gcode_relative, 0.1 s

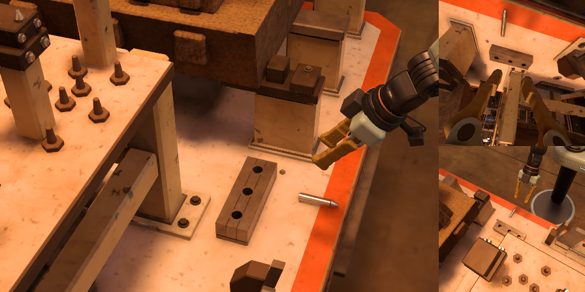R 419 -99 188, 58 0 -81, 0 100 0, 38. Camera 289 702 934, 27 -68 -68, -94 -35 -3

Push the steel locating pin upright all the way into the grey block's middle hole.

G91 G1 X-3.0 Y-10.9 Z-25.5 A0.1 B1.3 C0.3 S37.6
